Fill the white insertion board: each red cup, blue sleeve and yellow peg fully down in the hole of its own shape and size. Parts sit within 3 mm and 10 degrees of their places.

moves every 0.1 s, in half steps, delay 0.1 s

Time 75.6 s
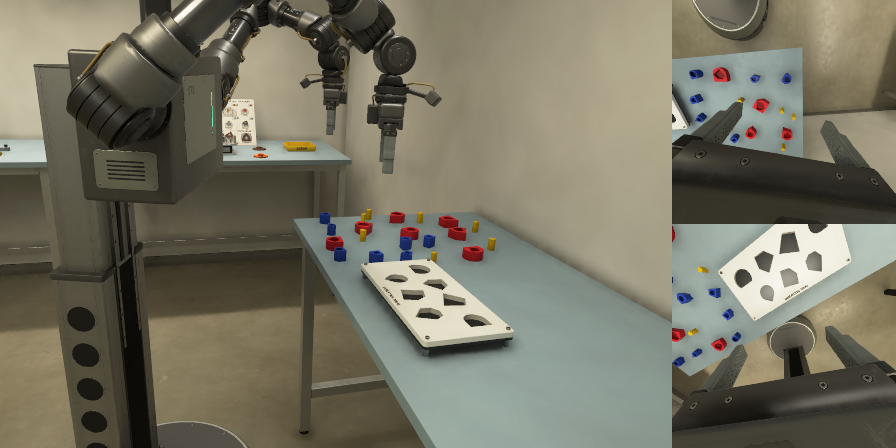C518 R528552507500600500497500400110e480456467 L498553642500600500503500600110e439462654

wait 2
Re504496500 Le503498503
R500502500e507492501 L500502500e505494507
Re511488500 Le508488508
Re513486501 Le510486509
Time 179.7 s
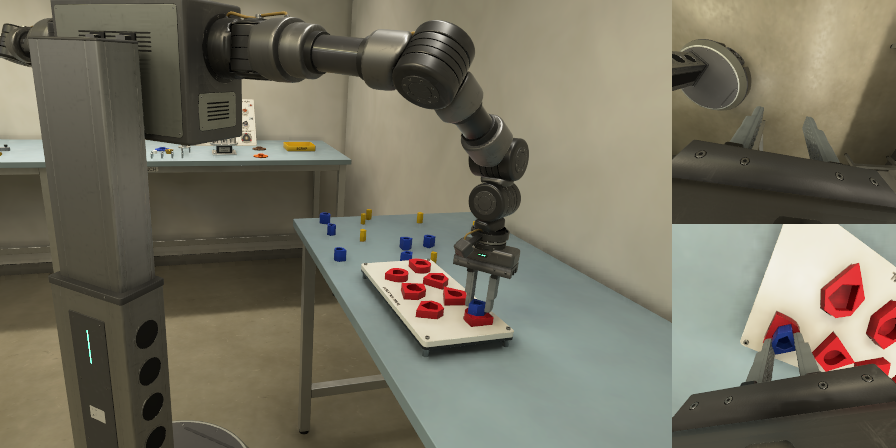C518 R576614473500600500418500557028e538501450 L325592649500600500488500599056e274500627

R500506500
hold
hold
hold
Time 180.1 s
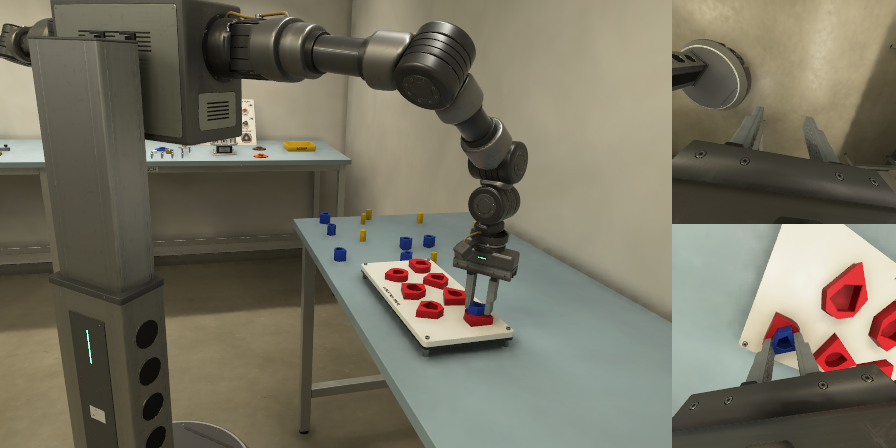C518 R576614473500600500418500557028e538501450 L325592649500600500488500599056e274500627

R499502498500500500510
hold
hold
hold
R500492500
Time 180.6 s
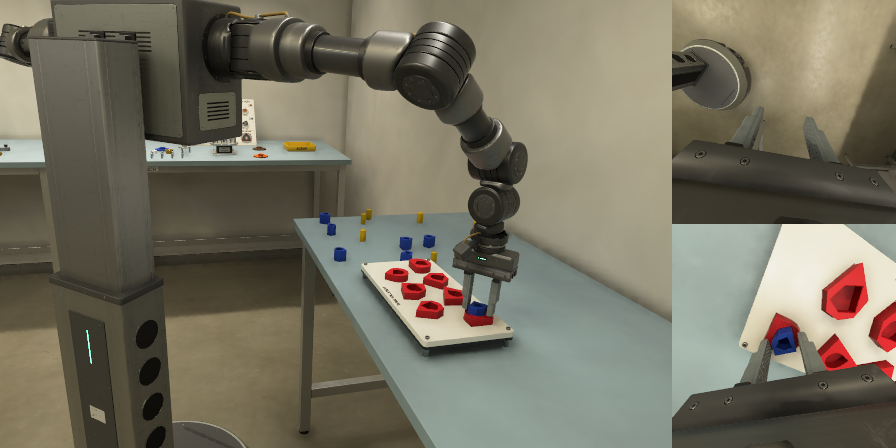C518 R576615473500600500418500557038e538501450 L325592649500600500488500599056e274500627

R500478500
R499468507e487498484
R497464523500502500500
R492472549500508500517
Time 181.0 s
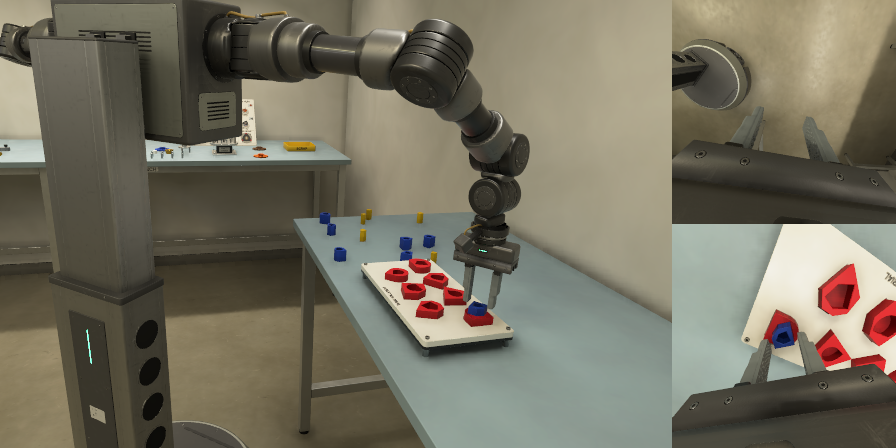C518 R576609475500600500418500557038e536501448 L325592649500600500488500599056e275500627

R488484579500514500500
R486494606500518500500
R483502620500520500500
R481506619500520500500
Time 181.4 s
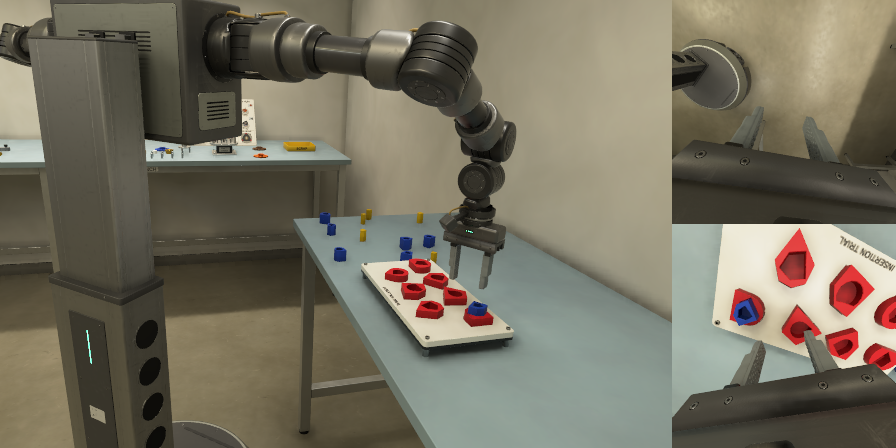C518 R572607494500600500425500567055e542501456 L325592649500600500488500599056e274500627

R481506619500520500500
R480506617500520500500
R482506616500520500500
R481506619500520500500
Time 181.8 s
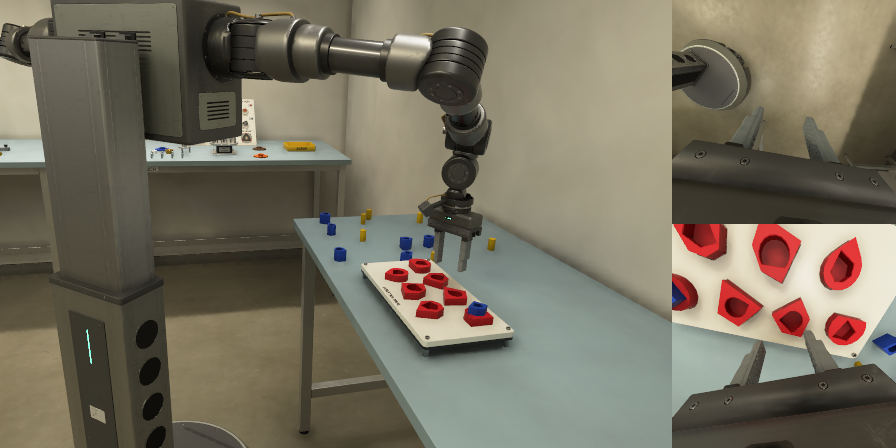C518 R568608519501600499436501577055e551502474 L325592649500600500488500599056e275500627

R481506619501520502500
R480506617501520502500
R481506619502520499500
R482506618502520499500
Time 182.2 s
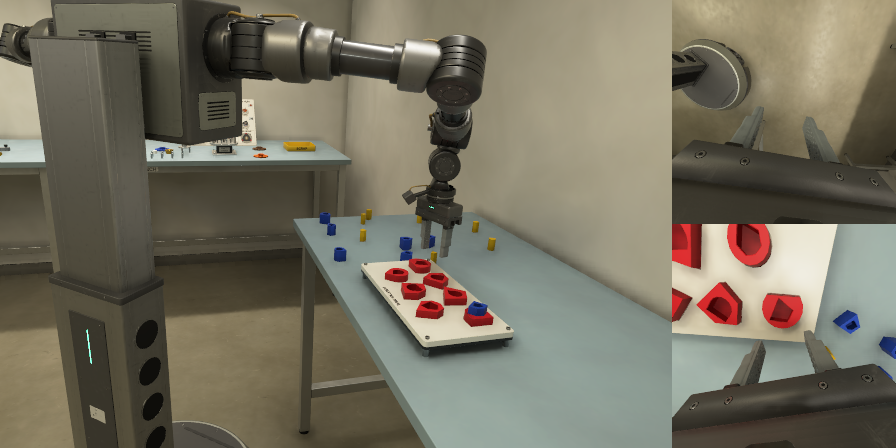C518 R564610544500600500448500585055e556503496 L325592649499600500488500599056e275500627

R482506616500520500500
R481506619500520500500
R481506619500520500500e492510616
R482506612500520500500
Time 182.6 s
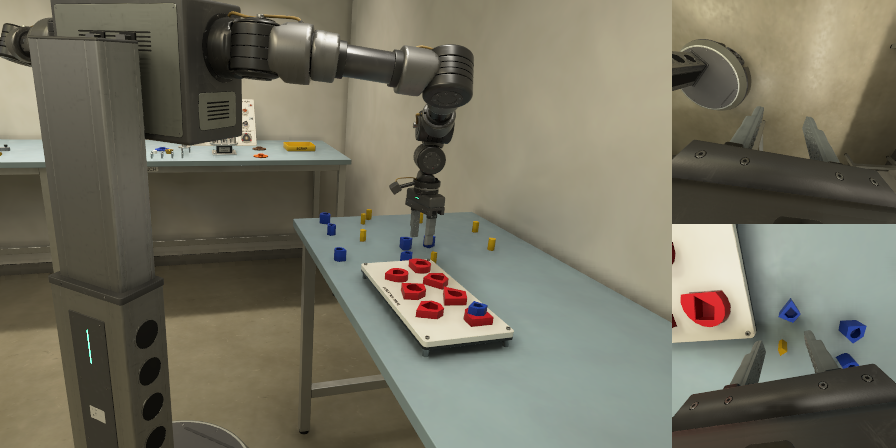C518 R560611568500600499461500592055e556506519 L325592649499600500488500599056e275500627

R483506605502518499500
R485508589502516499500
R489512572500512500500
R493516551500508500500
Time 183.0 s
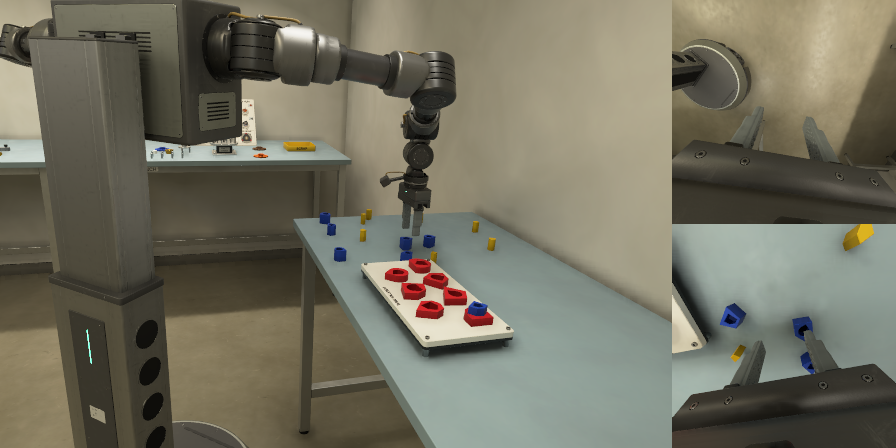C518 R557613586500600500471500596055e553509533 L325592649500600500488500599056e274500627

R495516530
R497512514501502497500
R500506504
hold
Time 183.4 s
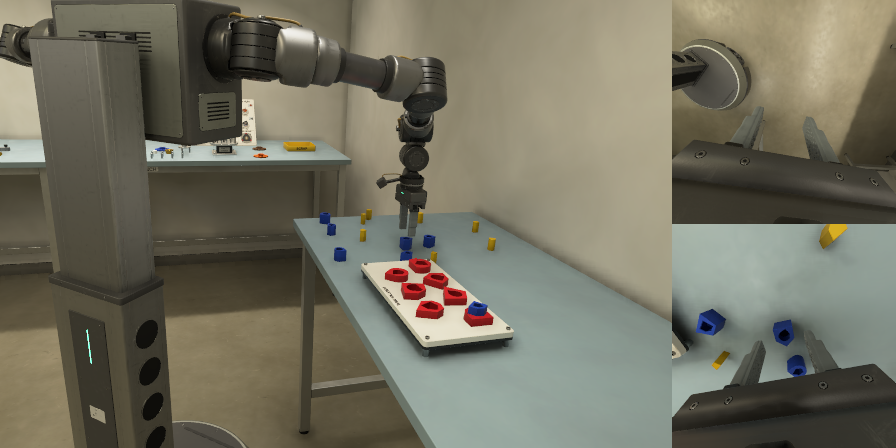C518 R556616592501600500474500597055e550512541 L325592649500600500488500599056e274500627

hold
hold
R500508500500502500488
R499518498
R499528498
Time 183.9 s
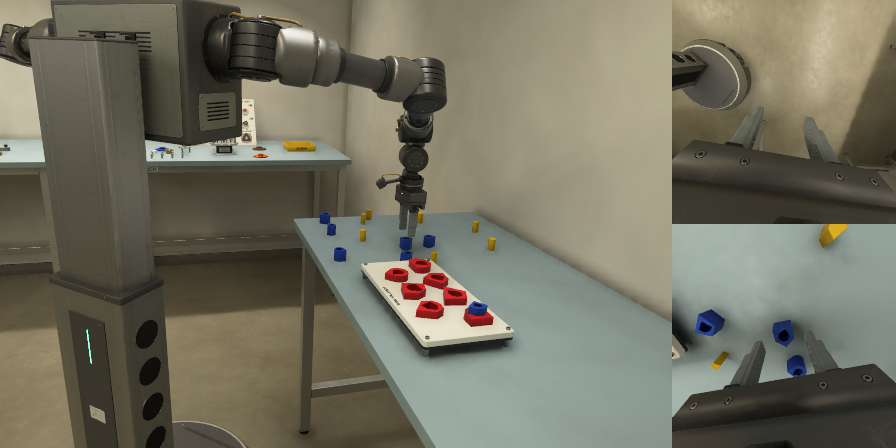C518 R556617592501600500475500597055e550513542 L325592649500600500488500599056e274500627

R502534499
R502528499
R500518500
hold
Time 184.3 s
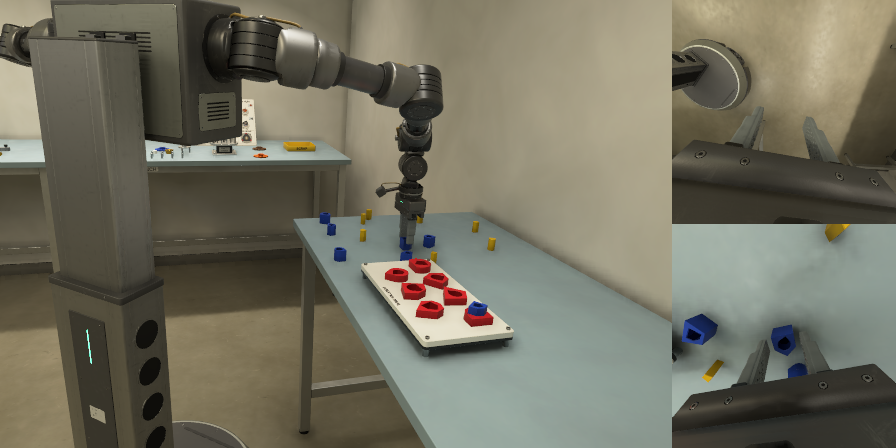C518 R556623592501600500475500597043e548517543 L325592649500600500488500599056e274500627

hold
R500500500
R500500500500500500482
hold
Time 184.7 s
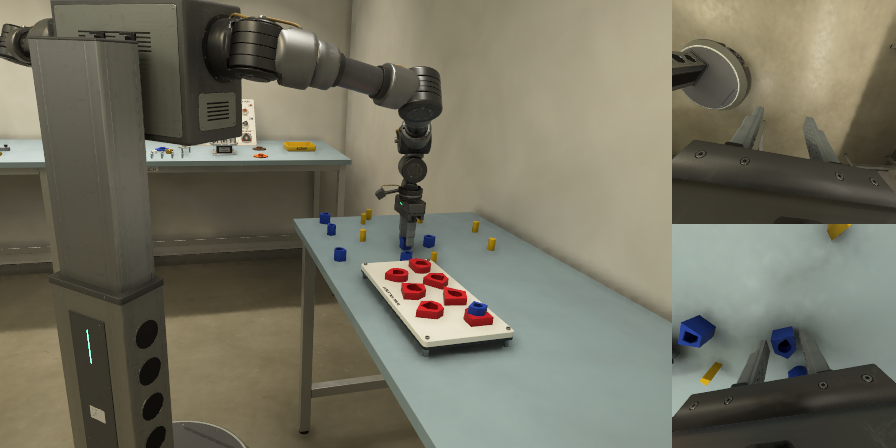C518 R556623591501600500475500597042e548517543 L325592649500600500488500599056e274500627

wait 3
R500500500500500500496
hold
hold
R499484498
R500466494500502500500
